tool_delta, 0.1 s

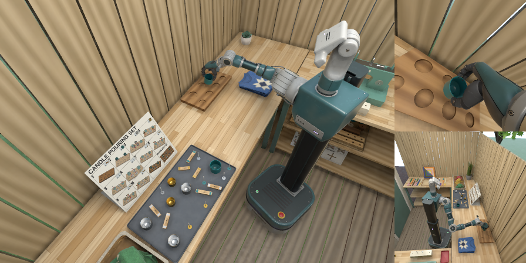R 9 1074 1276, -13 99 6, -83 -14 53, 55, tips 15 11 124, 24 81 125, 6 81 125, -10 42 56, -22 41 51. Base. Camera 1187, -5 79 61, 100 6 0

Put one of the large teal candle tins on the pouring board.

R446523505499500501485t501509500i499495500m500496499r500500501l500500500 B500500500
